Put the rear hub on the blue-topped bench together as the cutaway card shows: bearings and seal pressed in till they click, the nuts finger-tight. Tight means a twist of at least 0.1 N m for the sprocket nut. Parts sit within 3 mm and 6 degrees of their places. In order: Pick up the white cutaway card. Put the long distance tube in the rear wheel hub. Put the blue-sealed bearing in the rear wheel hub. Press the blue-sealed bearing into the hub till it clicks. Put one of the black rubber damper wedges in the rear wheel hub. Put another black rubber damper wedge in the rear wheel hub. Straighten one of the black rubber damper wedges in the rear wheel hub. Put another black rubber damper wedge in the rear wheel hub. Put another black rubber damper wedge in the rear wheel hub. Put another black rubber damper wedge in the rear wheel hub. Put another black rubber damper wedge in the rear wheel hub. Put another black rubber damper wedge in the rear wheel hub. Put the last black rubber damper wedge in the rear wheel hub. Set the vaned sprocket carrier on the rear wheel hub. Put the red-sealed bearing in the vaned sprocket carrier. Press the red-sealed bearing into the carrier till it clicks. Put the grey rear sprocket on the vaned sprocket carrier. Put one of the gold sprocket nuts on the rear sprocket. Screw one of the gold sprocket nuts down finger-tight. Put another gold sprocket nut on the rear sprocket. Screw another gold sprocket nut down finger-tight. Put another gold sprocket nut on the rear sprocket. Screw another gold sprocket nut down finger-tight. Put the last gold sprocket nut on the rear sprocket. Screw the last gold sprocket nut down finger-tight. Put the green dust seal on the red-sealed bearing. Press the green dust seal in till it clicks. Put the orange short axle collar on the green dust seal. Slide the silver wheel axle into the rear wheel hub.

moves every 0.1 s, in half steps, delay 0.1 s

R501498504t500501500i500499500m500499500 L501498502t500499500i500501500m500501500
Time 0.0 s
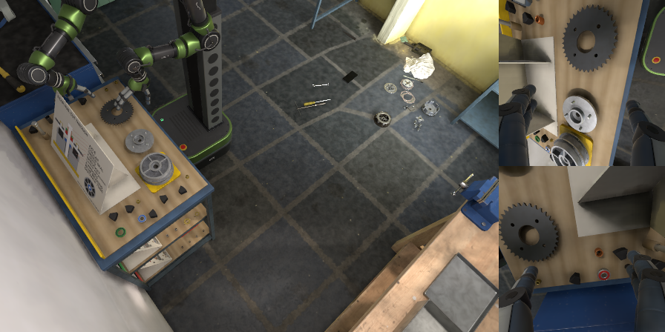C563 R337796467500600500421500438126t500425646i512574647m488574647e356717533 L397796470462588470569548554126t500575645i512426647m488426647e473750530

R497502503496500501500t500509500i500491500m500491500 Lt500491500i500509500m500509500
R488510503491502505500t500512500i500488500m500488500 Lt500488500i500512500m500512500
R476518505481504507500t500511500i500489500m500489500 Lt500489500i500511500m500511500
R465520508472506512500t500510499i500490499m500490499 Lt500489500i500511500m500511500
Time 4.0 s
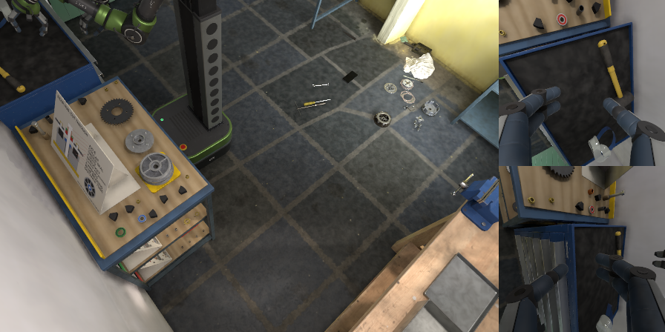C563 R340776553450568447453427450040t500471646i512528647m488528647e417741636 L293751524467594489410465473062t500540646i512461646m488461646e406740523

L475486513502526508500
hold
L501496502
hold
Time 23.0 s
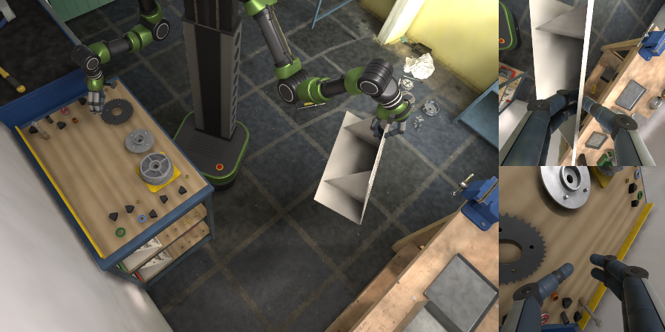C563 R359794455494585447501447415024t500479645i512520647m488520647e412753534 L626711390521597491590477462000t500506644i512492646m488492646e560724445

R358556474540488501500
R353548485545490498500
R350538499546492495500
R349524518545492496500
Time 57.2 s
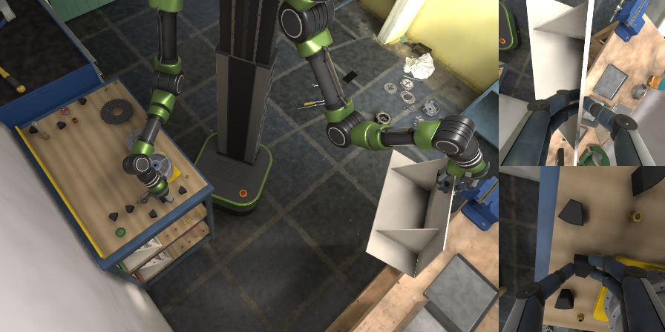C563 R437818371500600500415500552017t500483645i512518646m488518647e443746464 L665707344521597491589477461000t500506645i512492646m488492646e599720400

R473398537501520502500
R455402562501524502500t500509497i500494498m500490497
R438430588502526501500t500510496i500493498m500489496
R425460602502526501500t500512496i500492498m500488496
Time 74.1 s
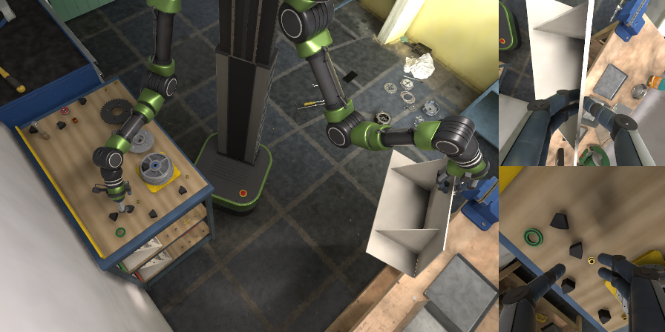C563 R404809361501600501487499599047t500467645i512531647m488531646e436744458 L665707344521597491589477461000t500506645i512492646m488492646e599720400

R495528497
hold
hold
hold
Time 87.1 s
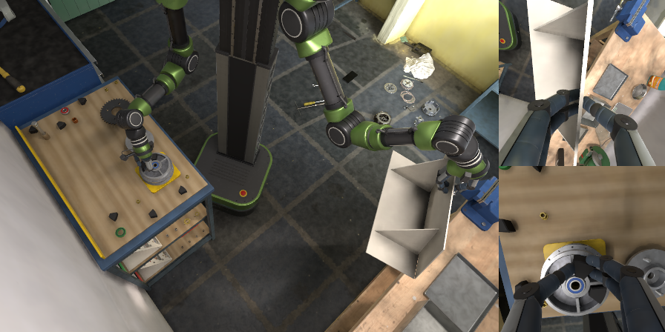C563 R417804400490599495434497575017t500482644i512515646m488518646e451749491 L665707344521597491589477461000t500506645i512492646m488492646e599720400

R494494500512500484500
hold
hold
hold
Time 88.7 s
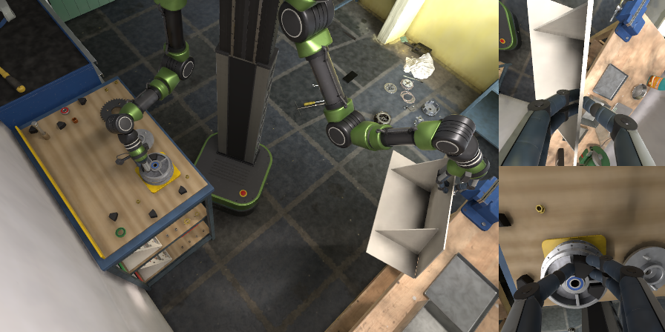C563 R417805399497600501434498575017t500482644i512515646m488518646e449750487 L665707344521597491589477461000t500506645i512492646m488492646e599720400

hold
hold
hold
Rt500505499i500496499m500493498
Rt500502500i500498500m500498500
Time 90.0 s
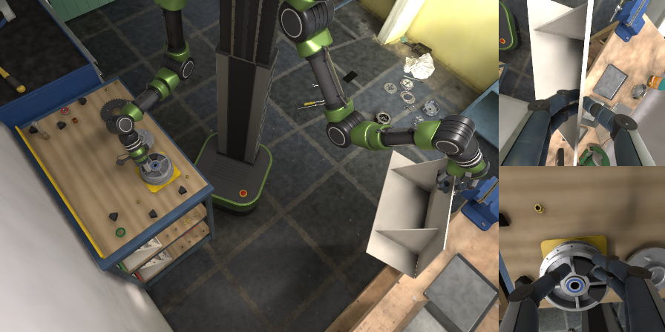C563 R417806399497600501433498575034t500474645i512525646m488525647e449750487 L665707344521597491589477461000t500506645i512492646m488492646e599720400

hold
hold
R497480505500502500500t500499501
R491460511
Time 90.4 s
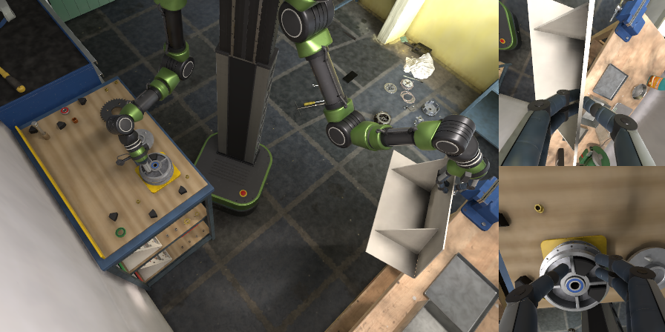C563 R417805399497600501434498575038t500472645i512527646m488527647e449750487 L665707344521597491589477461000t500506645i512492646m488492646e599720400

R466454534500506500500
R439464563500508500500
R411480591500512500500
R397490606500512500500
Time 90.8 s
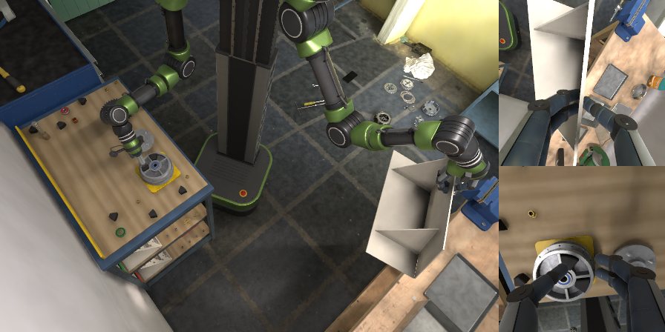C563 R408799408497600501437498578039t500471646i512527646m488527647e451750489 L665707344521597491589477461000t500506645i512492646m488492646e599720400

R390498612500514500500
R389500614500514500500
R389500614500516500500
R389500614502516499500
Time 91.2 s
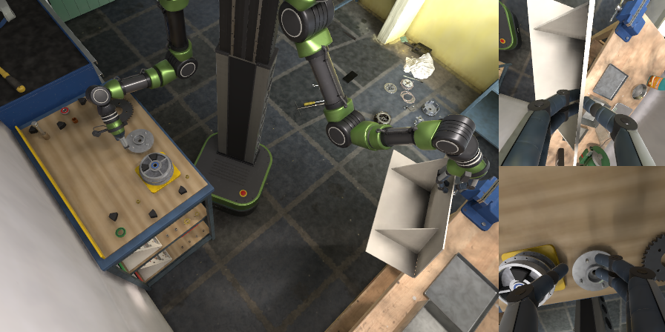C563 R391798425498600500443499582039t500471646i512527646m488527647e452750490 L665707344521597491589477461000t500506645i512492646m488492646e599720400

R387500615502516499500
R387500615502516499500
R387502615502516499500
R387502615502516499500
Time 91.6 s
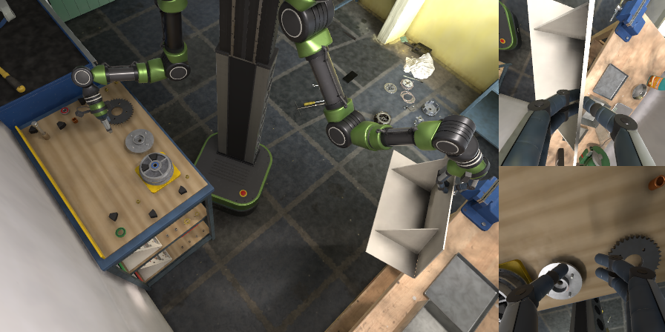C563 R369798447499600500453500588039t500471646i512527646m488527647e444749486 L665707344521597491589477461000t500506645i512492646m488492646e599720400

R387500615502516499500
R387500615502516499500
R387500615502516501500
R387500615501516502500
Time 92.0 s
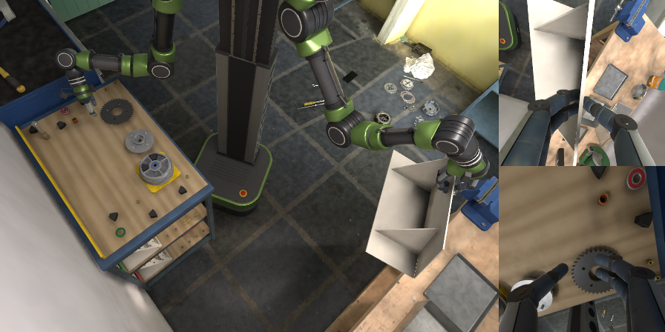C563 R350798467500600500462500592039t500471646i512527646m488527647e429747487 L665707344521597491589477461000t500506645i512492646m488492646e599720400

R387504615500514500500
R392512611500514500500
R410540592502512499500
R434566568502512501500
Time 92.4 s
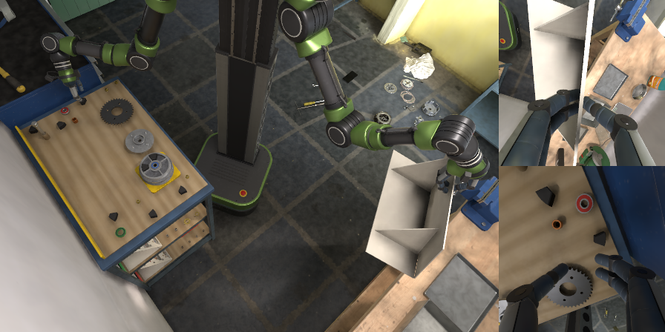C563 R333800484500600499469501595039t500471646i512527646m488527647e415743491 L665707344521597491589477461000t500506645i512492646m488492646e599720400

R463574539
R485562519501506502500
R497538505
hold
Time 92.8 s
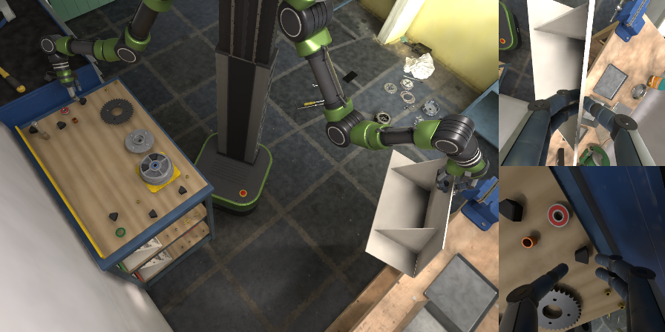C563 R326812491500600500473500596039t500471646i512527646m488527647e405738495 L665707344521597491589477461000t500506645i512492646m488492646e599720400

hold
hold
hold
hold
hold
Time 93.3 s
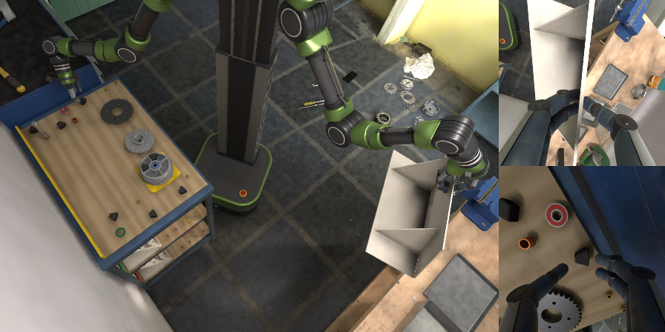C563 R326813491500600500474500597039t500471646i512527646m488527647e405738495 L665707344521597491589477461000t500506645i512492646m488492646e599720400

R501512502500498500500t500503499i500499500m500498500
R501524502t500507498i500495499m500495499
R501534502t500503500i500499500m500498500
R501536502500498500500t500507499i500495499m500495499
R501534502t500498501i500500501m500500501
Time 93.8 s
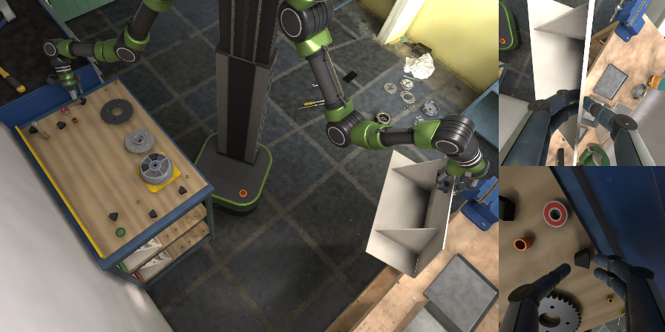C563 R327817491500600500473500596031t500476645i512525646m488524646e403737495 L665707344521597491589477461000t500506645i512492646m488492646e599720400

R501530502m500501500
hold
R501508502
hold
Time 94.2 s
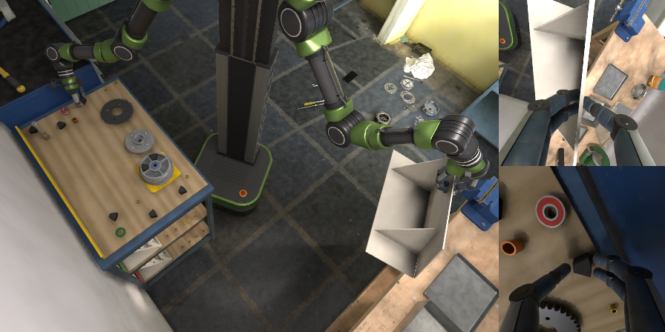C563 R327822491500600500472500596033t500475646i512525647m488524647e402736495 L665707344521597491589477461000t500506645i512492646m488492646e599720400

hold
Rt500504500i500495500m500496500
Rt500505500i500494500
Rt500505500i500494500m500495500
Rt500505500i500494500m500495500
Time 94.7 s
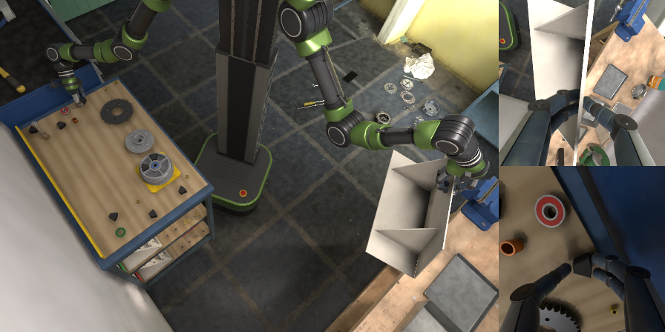C563 R327822491500600500472500596026t500478646i512521647m488522646e402736495 L665707344521597491589477461000t500506645i512492646m488492646e599720400

Rt500501500i500499500
Rt500503499i500497499m500499500
Rt500508497i500494497m500496498
Rt500513495i500490496m500492497
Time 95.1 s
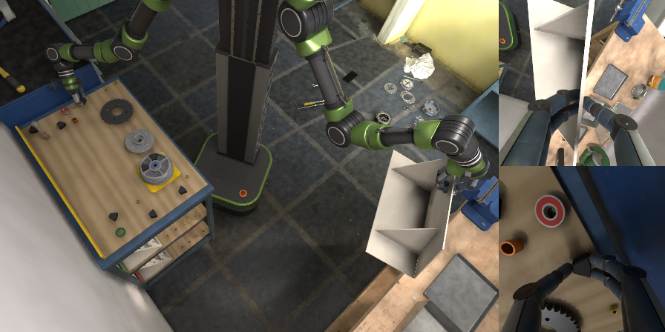C563 R327822491500600500472500596023t500479646i512519647m488520647e402736495 L665707344521597491589477461000t500506645i512492646m488492646e599720400

Rt500513495i500489496m500491497
Rm500491497
hold
hold
R499480502
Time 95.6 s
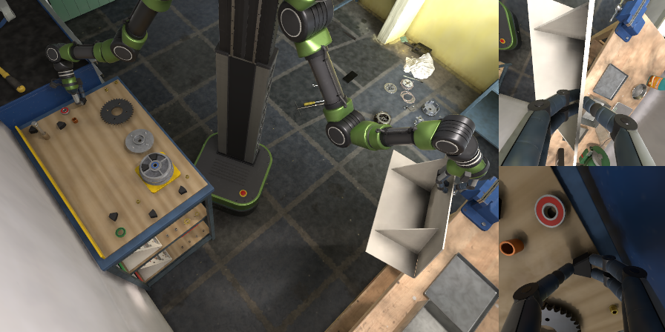C563 R327822491500600500472500596021t500481645i512519647m488519646e402736495 L665707344521597491589477461000t500506645i512492646m488492646e599720400

R501458502500498500500
R507424496500492500500
R518402484500486500500
R544396463501482502500
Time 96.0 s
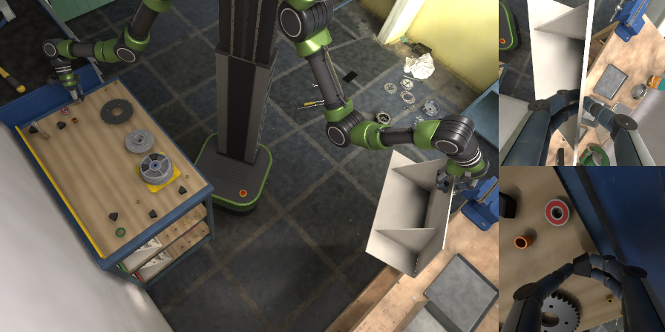C563 R328810490499600501468499595021t500481645i512519647m488519646e406739494 L665707344521597491589477461000t500506645i512492646m488492646e599720400

R572408438499480504500
R597438417500480506500
R610466403500480508500
R614488397500478506500
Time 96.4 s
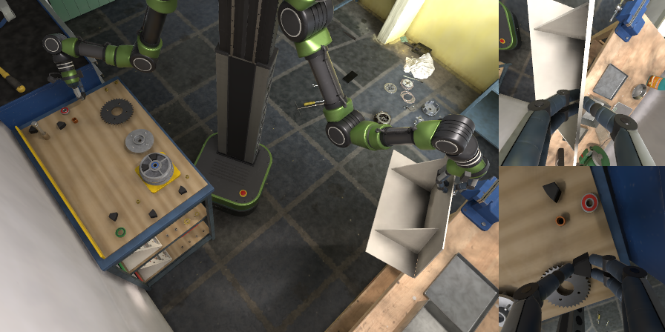C563 R342798477495600501457497590021t500481645i512519647m488519646e423746489 L665707344521597491589477461000t500506645i512492646m488492646e599720400

R614498397499476504500
R613502400498474501500
R613502400499470496500
R613502400500468494500
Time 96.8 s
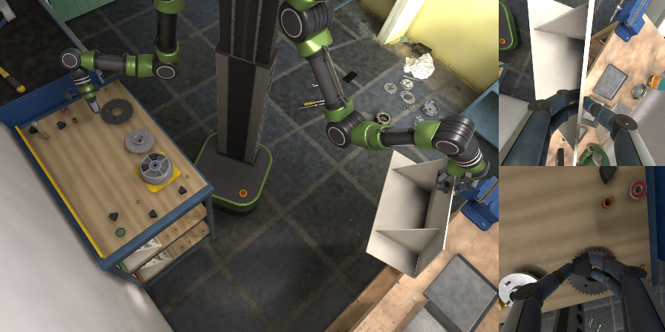C563 R360797460493600500446496584021t500481645i512519647m488519646e437749487 L665707344521597491589477461000t500506645i512492646m488492646e599720400

R612502398500466494500
R612502398502464491500
R612500398504464491500
R612500398502466493500
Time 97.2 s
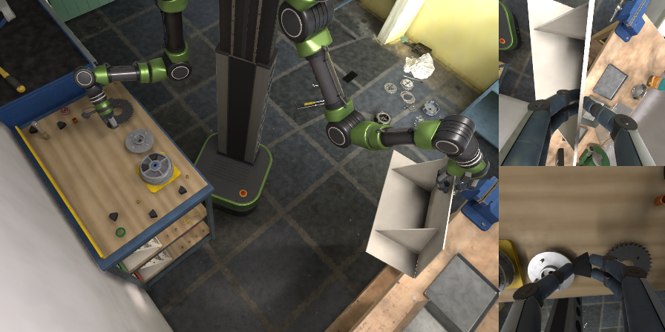C563 R380797442496600501429497571021t500481645i512519647m488519646e448750487 L665707344521597491589477461000t500506645i512492646m488492646e599720400

R612502398501470496500
R612502398499472498500
R611500398498474499500
R604500404498476499500
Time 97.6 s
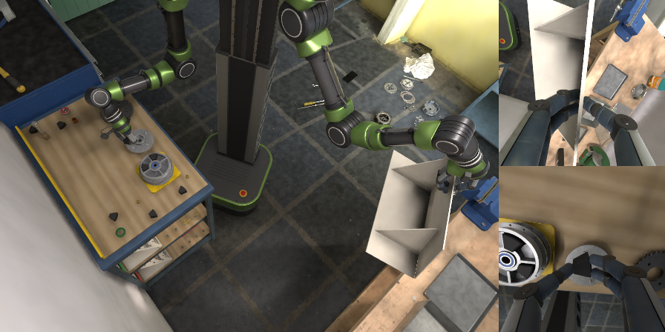C563 R400797423497600503417496556021t500481645i512519647m488519646e451750489 L665707344521597491589477461000t500506645i512492646m488492646e599720400

R593502416498480499500
R569508437498486499500
R545514460498490499500
R522512481
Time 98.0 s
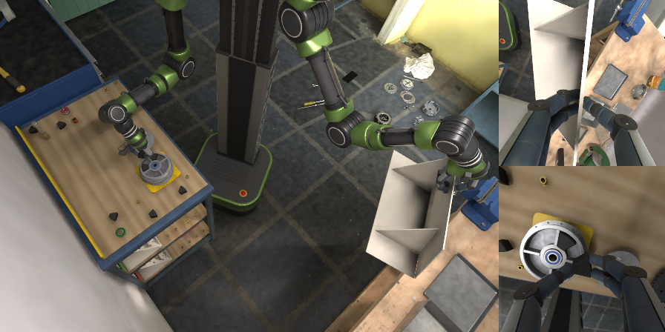C563 R416798409497600502411496546021t500481645i512519647m488519646e450750488 L665707344521597491589477461000t500506645i512492646m488492646e599720400

R507508494
hold
hold
hold
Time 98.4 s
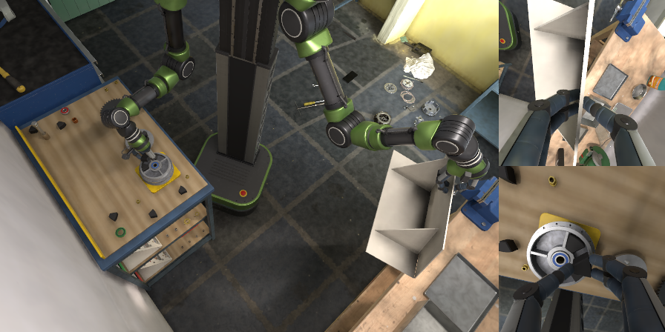C563 R418800407497600501411497545021t500481645i512519647m488519646e449750487 L665707344521597491589477461000t500506645i512492646m488492646e599720400

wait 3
Rm500490497
hold
hold
R499510502
R498520501 Li500522487m500520490
R498526501
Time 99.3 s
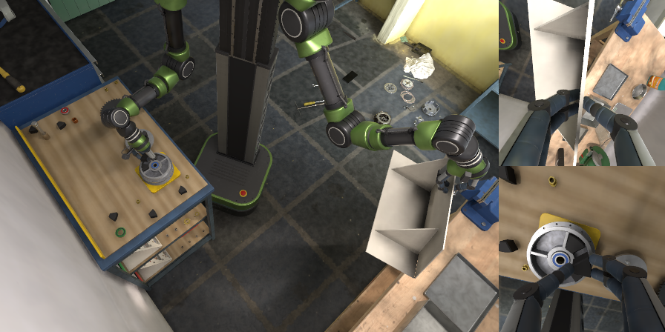C563 R418800407497600501411497545021t500481645i512519647m488519646e449750487 L665707344521597491589477461000t500506645i512492646m488492646e599720400

R498524501
R499520504
R500516506
hold
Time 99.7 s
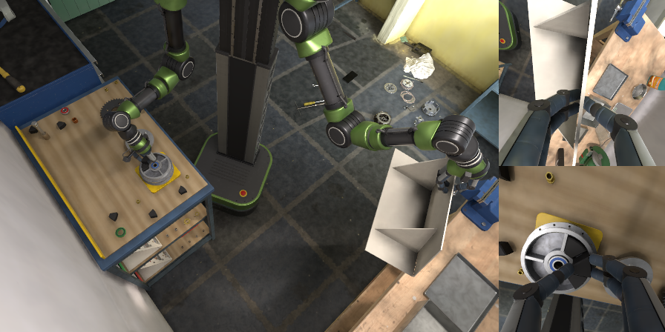C563 R418805407498600501411497545021t500481645i512519647m488519646e449750487 L665707344521597491589477461000t500506645i512493646m488492646e599720400

R499504504
hold
hold
hold
